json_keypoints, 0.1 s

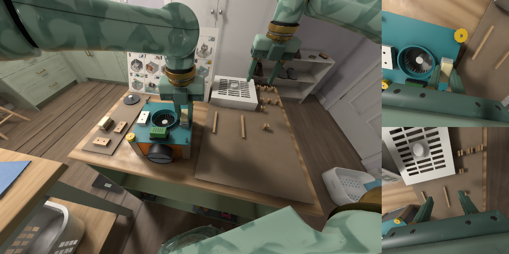R 508 -369 1034, 0 0 -100, -49 -87 0, 60. L 463 -87 981, -1 -2 -100, -35 -94 2, 23. Base. Head -17 50. Camera 185 -22 1263, 61 -19 -77, -29 -96 0
{"right": {"points": [507.3, -369.2, 1153.7, 527.2, -334.2, 1033.8, 488.0, -404.0, 1033.6]}, "left": {"points": [464.2, -84.1, 1101.2, 455.8, -107.1, 981.8, 470.8, -66.7, 980.7]}, "base": [0.0, 0.0, 0.000], "head": [-0.296, 0.874]}

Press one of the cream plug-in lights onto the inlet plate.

{"right": {"points": [508.2, -369.2, 1153.5, 528.0, -334.2, 1033.5, 488.8, -404.0, 1033.4]}, "left": {"points": [463.3, -83.9, 1098.6, 458.5, -96.0, 978.9, 465.5, -77.2, 978.4]}, "base": [0.2, 0.0, 0.000]}
